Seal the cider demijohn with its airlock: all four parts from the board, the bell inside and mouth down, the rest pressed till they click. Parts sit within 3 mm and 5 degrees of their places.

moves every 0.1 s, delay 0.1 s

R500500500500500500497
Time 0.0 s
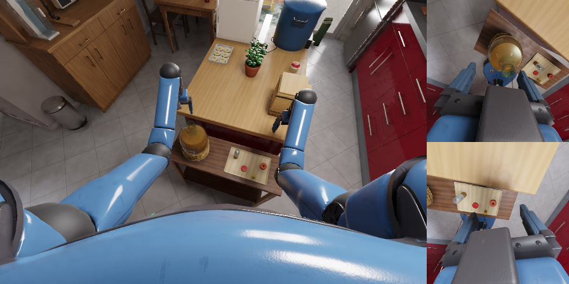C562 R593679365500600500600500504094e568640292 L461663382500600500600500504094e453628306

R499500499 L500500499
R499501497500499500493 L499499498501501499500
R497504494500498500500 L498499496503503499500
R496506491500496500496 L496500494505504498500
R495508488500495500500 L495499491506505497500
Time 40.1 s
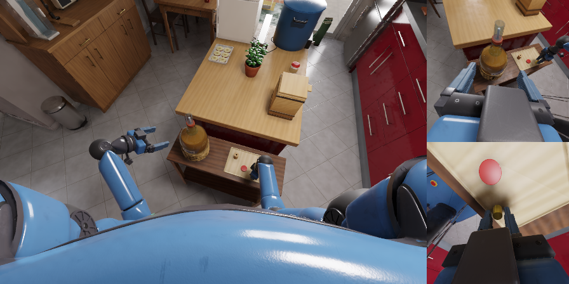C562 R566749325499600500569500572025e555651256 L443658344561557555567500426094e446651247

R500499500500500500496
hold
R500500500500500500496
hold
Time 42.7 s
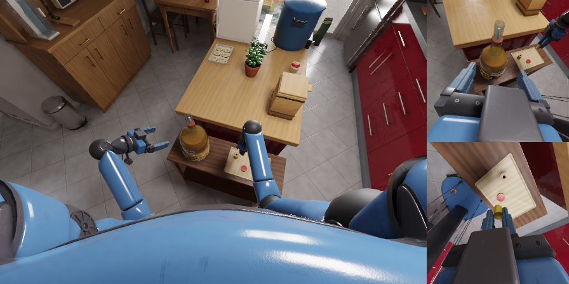C562 R542701344500600500570500572020e552650266 L443658344561557555567500426094e446651247

R476474519
R476475520
R476475521
R475475521
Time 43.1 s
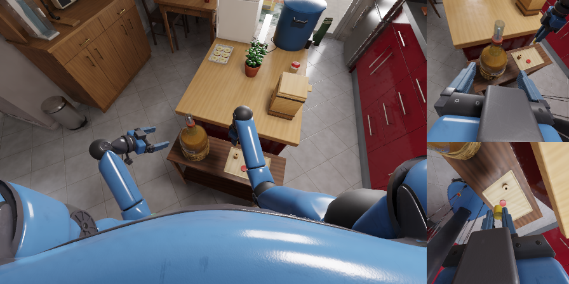C562 R530688354500600500570500572020e548647277 L443658344561557555567500426094e446651247

R474476522
R473477523
R473476523
R473475522
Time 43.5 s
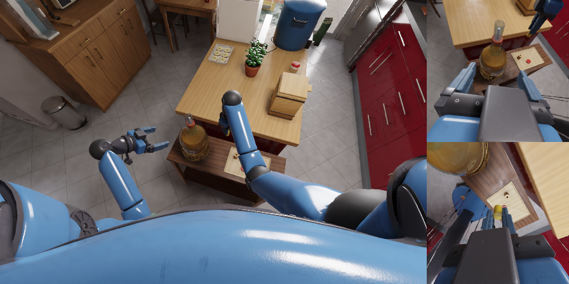C562 R518677364500600499570501572020e542641290 L443658344561557555567500426094e446651247

R473476519
R472477517
R471476515
R471475512
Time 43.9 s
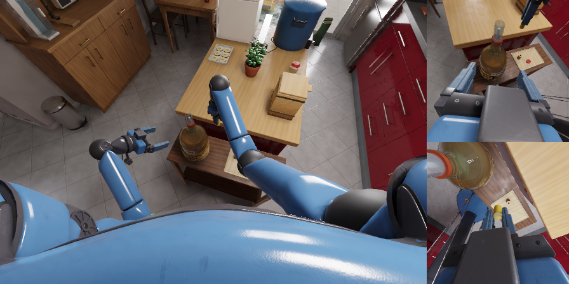C562 R506667373500600499570501572020e535633301 L443658344561557555567500426094e446651247

R470474510
R469473509
R468475507
R468480504
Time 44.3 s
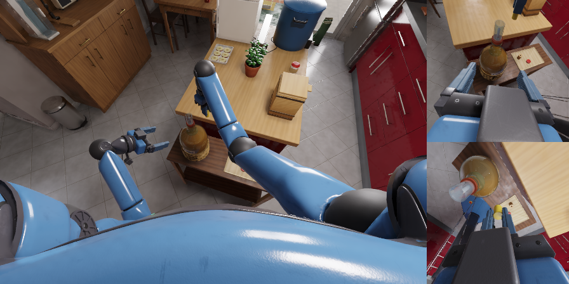C562 R494657377500600499570500572020e526623309 L443658344561557555567500426094e446651247

R470487500
R474493497
R479497494
R482498492
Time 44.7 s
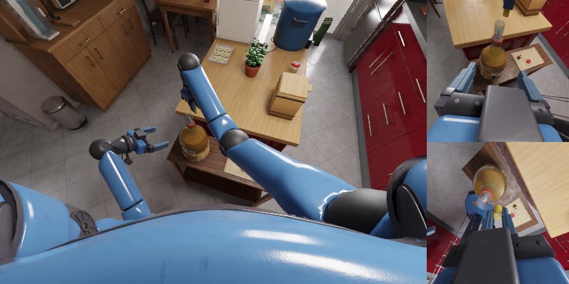C562 R480650377500600499570500572020e519616312 L443658344561557555567500426094e446651247

R485500492
R488500493
R491499495
R494499497
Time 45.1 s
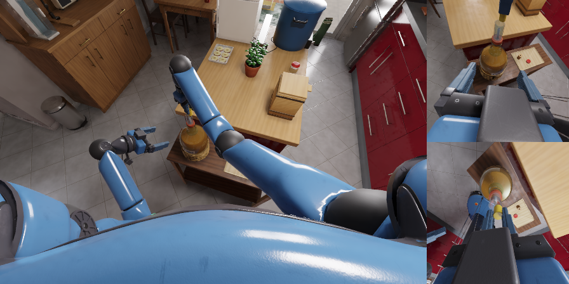C562 R474650374500600500570500572020e515615311 L443658344561557555567500426094e446651247

hold
hold
R500500500
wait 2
R499500501
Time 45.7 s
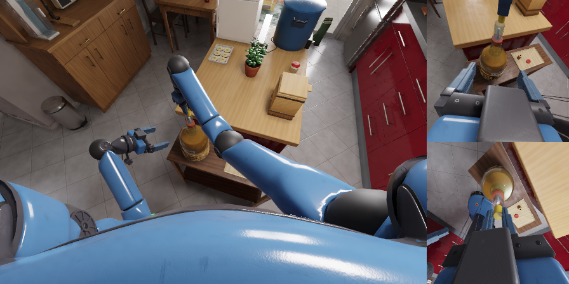C562 R472650374500600500570501572020e514615310 L443658344561557555567500426094e446651247

R499501501
R499503501
R500504501
R500505500
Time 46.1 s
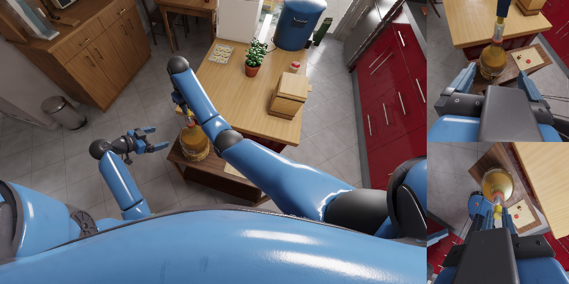C562 R472651374500600500570501572020e514614311 L443658344561557555567500426094e446651247

R500506500
R500506499
R500507499
R500507500
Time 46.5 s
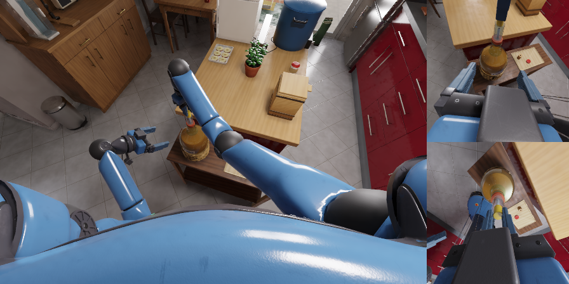C562 R471654374500600500570501572020e514615310 L443658344561557555567500426094e446651247

R500507500
R500506500
R500505500
R500503500
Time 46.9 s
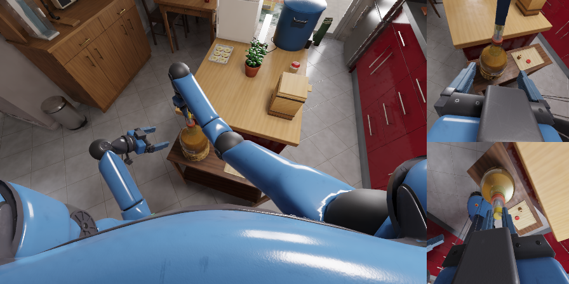C562 R471657374500600500570501572020e515616310 L443658344561557555567500426094e446651247

R500502499
hold
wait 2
R501500500
R501501500500500500514
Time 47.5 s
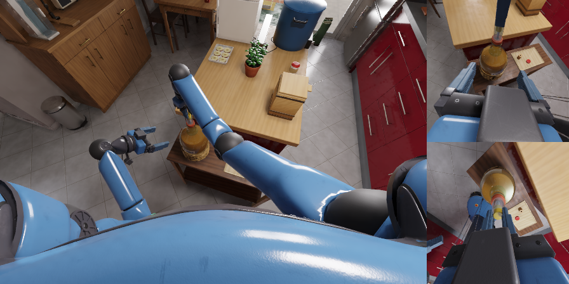C562 R471658374500600500570501572020e515616309 L443658344561557555567500426094e446651247

hold
hold
hold
hold
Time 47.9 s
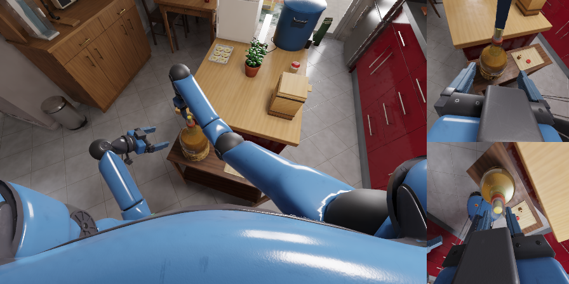C562 R472658374500600500570501572034e515616309 L443658344561557555567500426094e446651247

hold
R500497500
R500494500
R500491500
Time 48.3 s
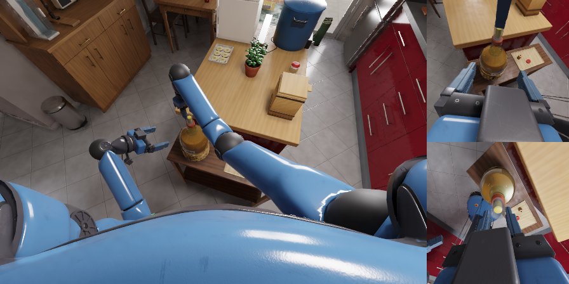C562 R472657374500600500570501572034e515616309 L443658344561557555567500426094e446651247

R502491500
R506495500
R512500500
R523504499
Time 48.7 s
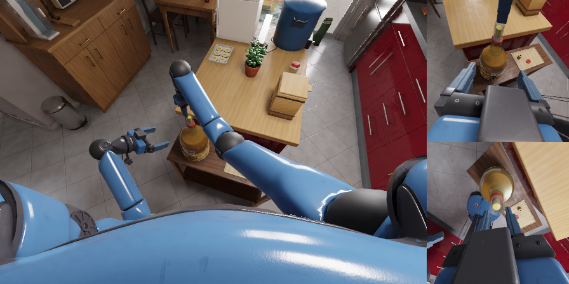C562 R473655374500600500569500572034e515616310 L443658344561557555567500426094e446651247

R533505499
R539508499
R540510498
R537513496
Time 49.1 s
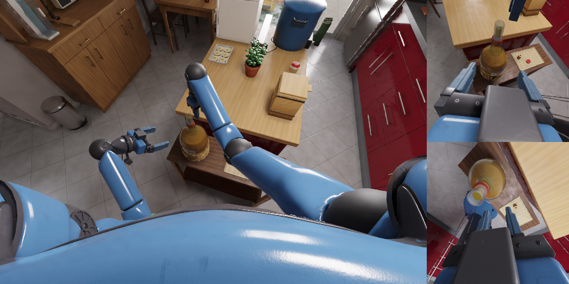C562 R486657374499600500569501572034e523623308 L443658344561557555567500426094e446651247

R532516493500500500506
R529519489
R528521487500500499513
R527524486
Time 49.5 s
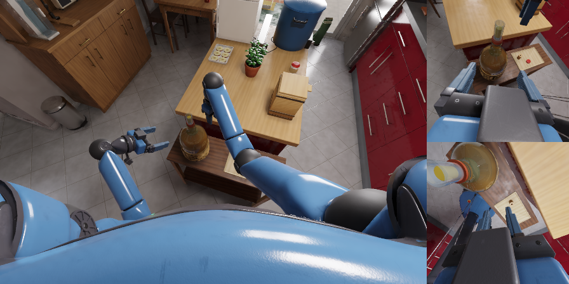C562 R502665370499600500569501572034e532631302 L443658344561557555567500426094e446651247

R527526485500500500519
R527528483
R527529483500500500504
R525530483
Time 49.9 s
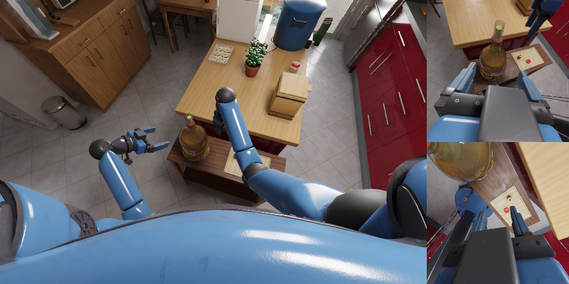C562 R515677363499600500569501572057e539639292 L443658344561557555567500426094e446651247

R524531483
R524531483
R524530485
R523529487
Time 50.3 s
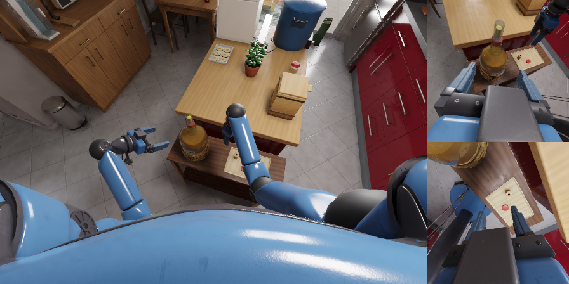C562 R526691356499600500569501572057e546645281 L443658344561557555567500426094e446651247

R522529487
R523530486
R523530485
R522531486
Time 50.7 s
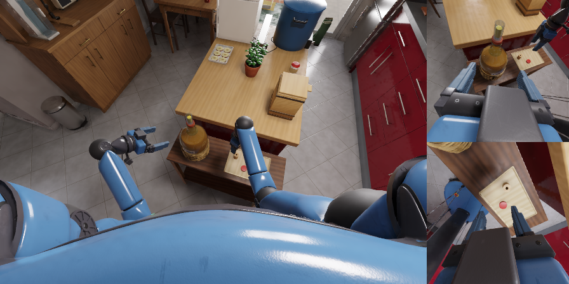C562 R536705350499600500570501572057e550648273 L443658344561557555567500426094e446651247

R521532486
R520533487
R517533489
R514533491
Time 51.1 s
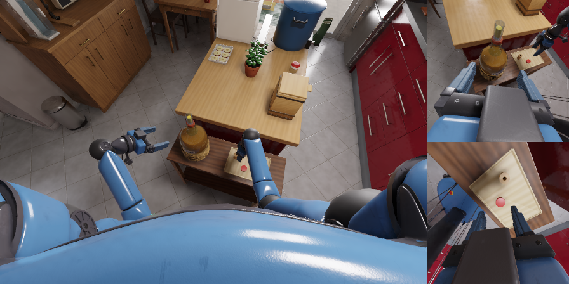C562 R544718344499600500569501572057e553650266 L443658344561557555567500426094e446651247

R512532493
R509531494
R507529494
R505525496
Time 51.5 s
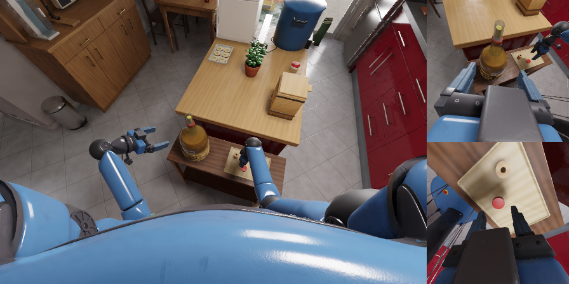C562 R550734341499600499569501572057e554650265 L443658344561557555567500426094e446651247

R504521498
R503518499
R501515498
R500509499
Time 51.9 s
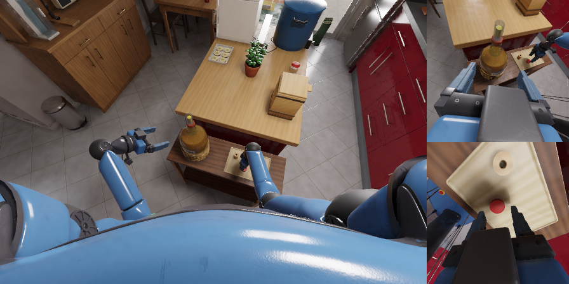C562 R551744339499600500570501572057e554649268 L443658344561557555567500426094e446651247

R500505500
hold
hold
hold
hold
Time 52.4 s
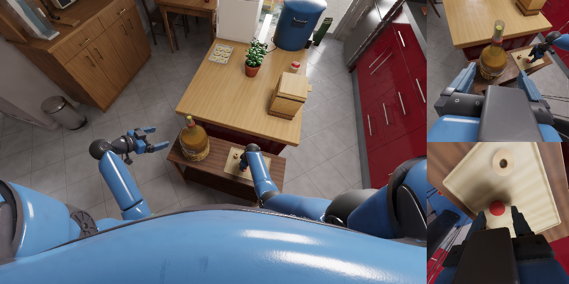C562 R551746339499600500569500572057e554649270 L443658344561557555567500426094e446651247

R500503499500500500496
R500506499500500500493
R500509499
R500511499
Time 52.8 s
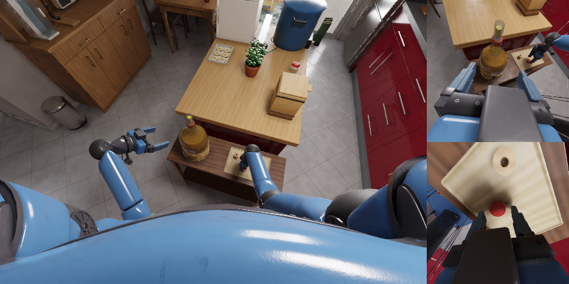C562 R551748339499600500569500572056e554649270 L443658344561557555567500426094e446651247

R500512498
R500511499
R500508499
R501506499
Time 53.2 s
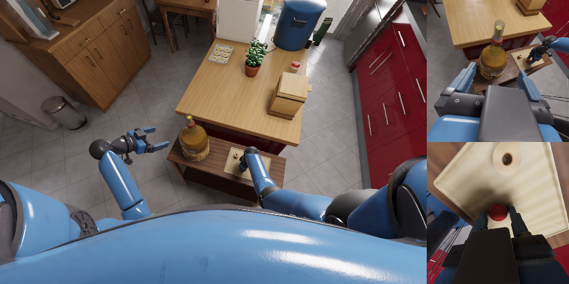C562 R551753338499600500569501572050e554648274 L443658344561557555567500426094e446651247

hold
hold
R500500500500500500460
R500500499500500500460
R500500500500500500460
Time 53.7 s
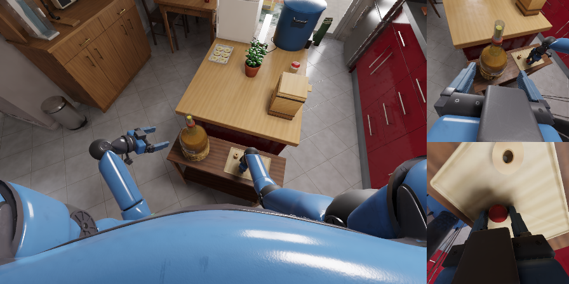C562 R552754338499600500569501572050e554648275 L443658344561557555567500426094e446651247

hold
R500499500500500500460
R500499500500500500490
R500500500500500500490
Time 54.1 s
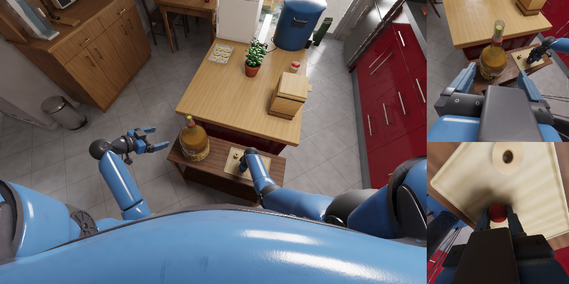C562 R552754338499600500570501572040e554648275 L443658344561557555567500426094e446651247

R500500500500500500490
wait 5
R499498500
R499495500
R500490500
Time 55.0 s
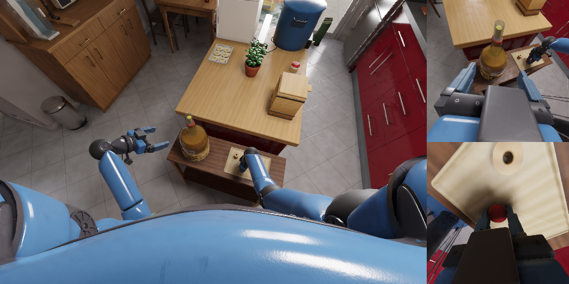C562 R551753338499600500570501572039e554648275 L443658344561557555567500426094e446651247

R500486500
R500481499
R500477500
R499473500
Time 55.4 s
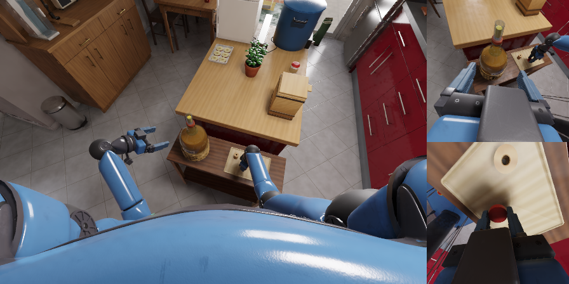C562 R551746338499600500570500572039e554649270 L443658344561557555567500426094e446651247

R498470501
R495466502
R491463505
R488463508
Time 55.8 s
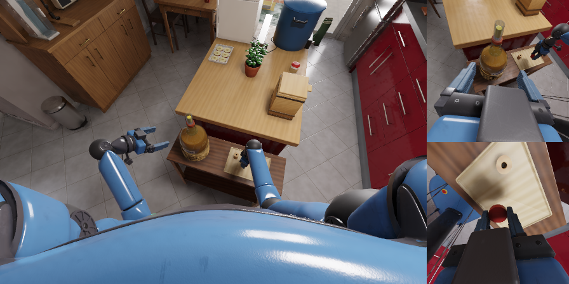C562 R550732339500600500569500572039e554650264 L443658344561557555567500426094e446651247

R486463511
R484463514
R483464515
R480465515
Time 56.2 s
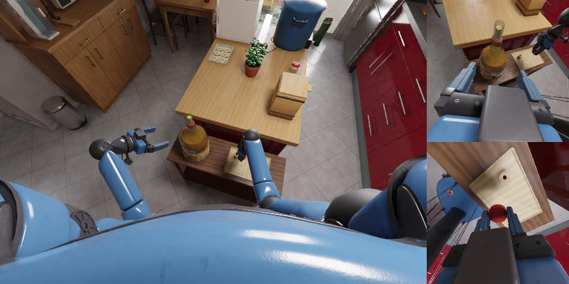C562 R543715344500600500570500572039e553650265 L443658344561557555567500426094e446651247

R478466516
R478467516
R479468517
R479469516
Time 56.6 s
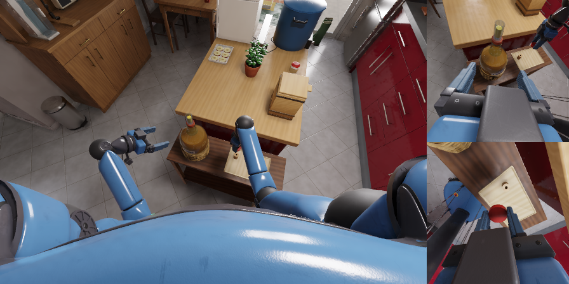C562 R534700352500600500569500572039e550648273 L443658344561557555567500426094e446651247

R479470515
R478470516
R477470518
R475470519
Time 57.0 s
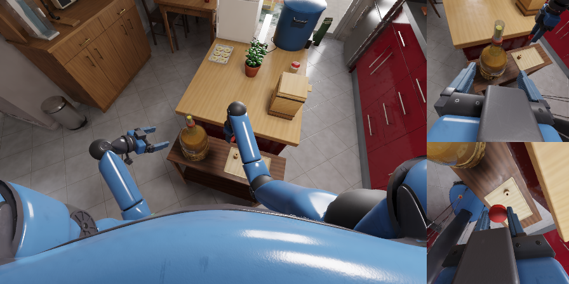C562 R525688358500600500570500572039e546645282 L443658344561557555567500426094e446651247

R475471519
R474473519
R472474518
R471474517
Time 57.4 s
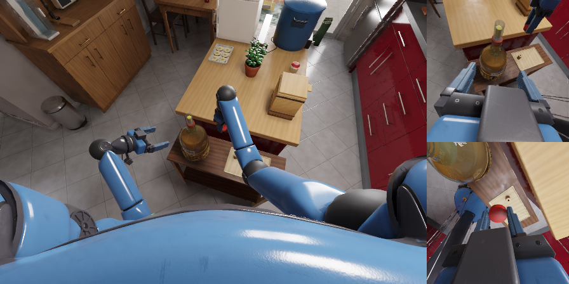C562 R512674367500600500570501572039e539638294 L443658344561557555567500426094e446651247

R471475514
R470476511
R469476509
R467477506
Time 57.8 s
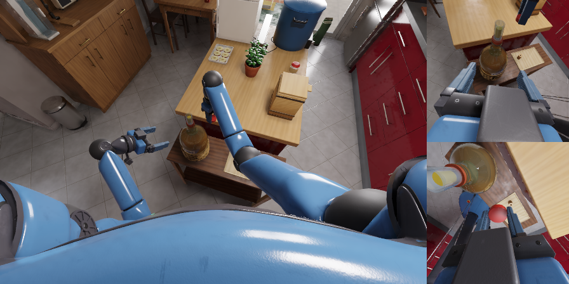C562 R499663373500600500570501572039e531630303 L443658344561557555567500426094e446651247

R465480504
R467487501
R470494499
R473498498
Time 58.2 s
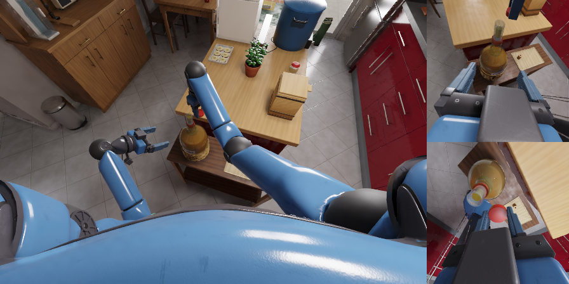C562 R486656375500600499570500572039e522622308 L443658344561557555567500426094e446651247

R476499498
R481500498
R485500499
R490500499
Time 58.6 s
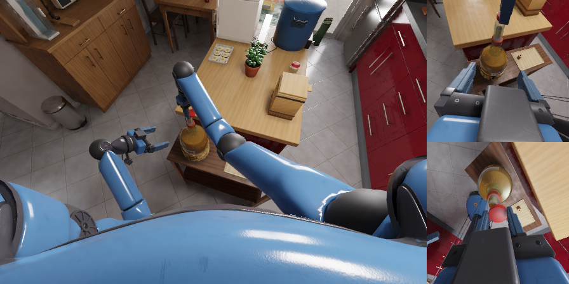C562 R474656374500600500570500572039e517617309 L443658344561557555567500426094e446651247

R494499499
R497499499
hold
hold
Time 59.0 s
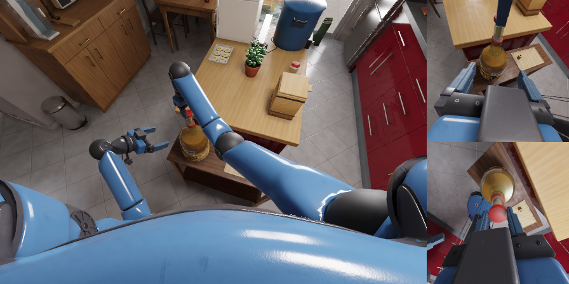C562 R472656374500600500570501572039e515616310 L443658344561557555567500426094e446651247

hold
R501501500
R501502500
R501503500
R501502500
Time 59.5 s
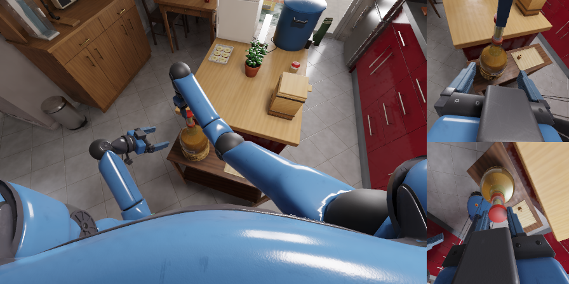C562 R472656374499600500569501572039e515616309 L443658344561557555567500426094e446651247

R500502500
R500502500
hold
hold
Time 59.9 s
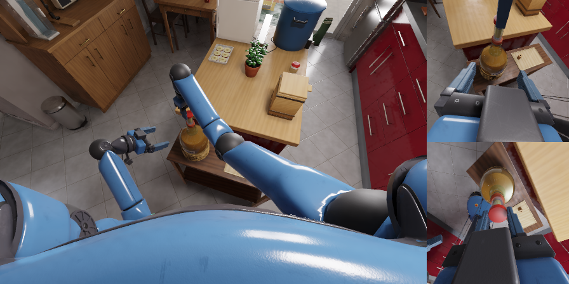C562 R472657374499600500570501572039e515617309 L443658344561557555567500426094e446651247

hold
hold
R499500499
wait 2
R500501499
R500502499
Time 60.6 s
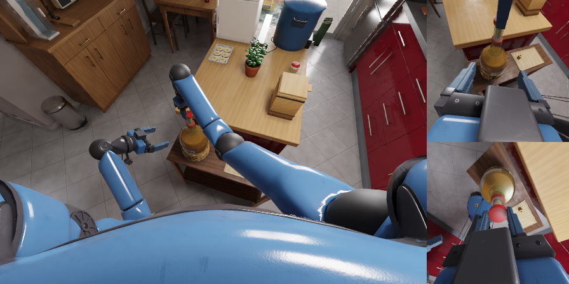C562 R472658374499600500570501572039e515617309 L443658344561557555567500426094e446651247

hold
hold
R500500500
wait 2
R501501500
R501502500
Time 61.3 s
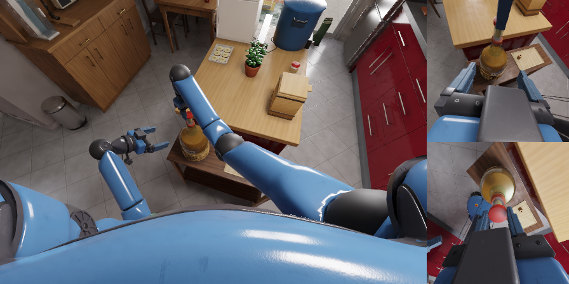C562 R472658374500600500570501572039e515617309 L443658344561557555567500426094e446651247

R501502500
R501502500
R500503500
hold
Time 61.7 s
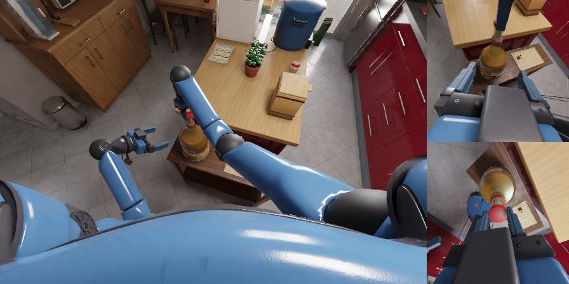C562 R472659374499600500569501572039e515617309 L443658344561557555567500426094e446651247

R500501500
hold
hold
R500503500
R500505499
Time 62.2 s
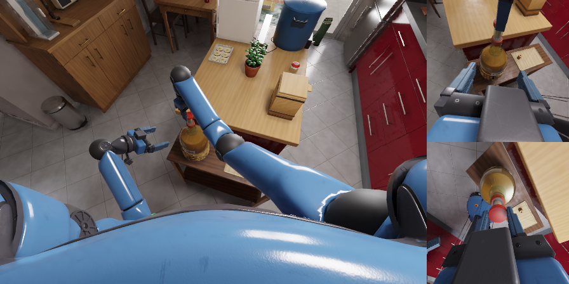C562 R472660374499600500569501572039e515617309 L443658344561557555567500426094e446651247

R500505499
R500506499
R500507499
R500508499
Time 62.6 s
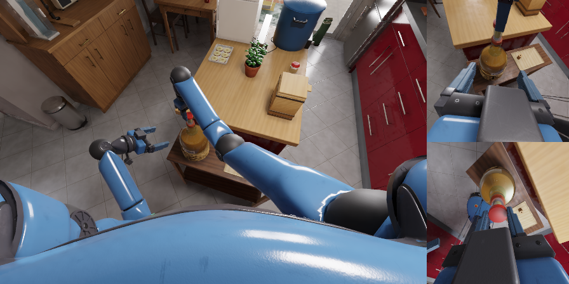C562 R472660374499600500570500572039e515617309 L443658344561557555567500426094e446651248

R500508500
R500509500
hold
hold
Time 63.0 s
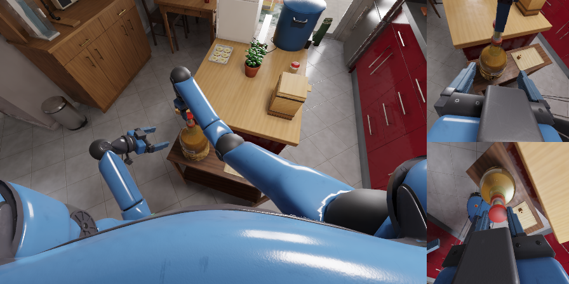C562 R472660375499600500570500572039e515617310 L443658345561557555567500426094e446651248

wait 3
R500507500
R500505500
R500503500
R500501500
R500500500
R500499499
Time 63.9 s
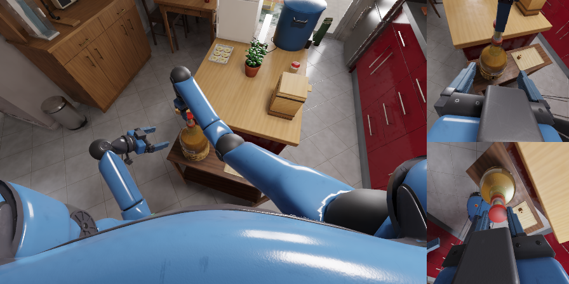C562 R472660374499600500570501572039e515617309 L443658344561557555567500426094e446651247

R500498499
hold
hold
R500499500
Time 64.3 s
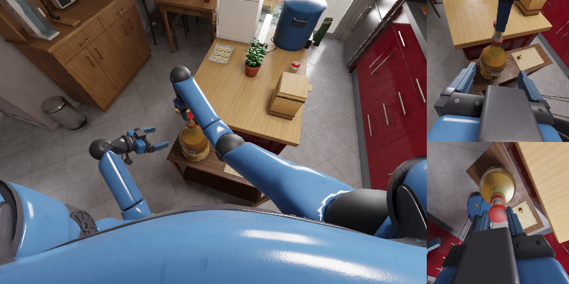C562 R472660374500600500570501572039e515617309 L443658344561557555567500426094e446651247

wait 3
R500498500
R500496500
R500494500
R500492500
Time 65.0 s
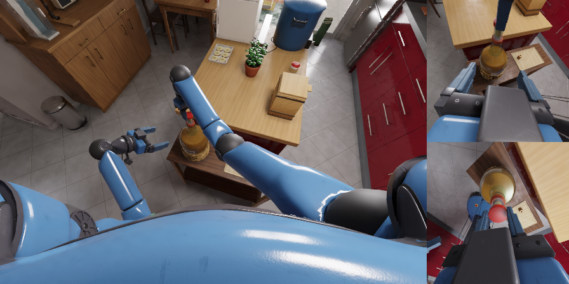C562 R472659374499600500570501572039e515617309 L443658344561557555567500426094e446651247

R500490500
R500490500
R500491500
R501491500
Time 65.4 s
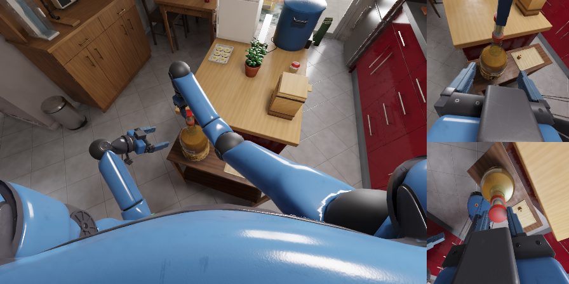C562 R472655374499600500570501572039e515616309 L443658344561557555567500426094e446651247

R501493500
R500495500
hold
hold
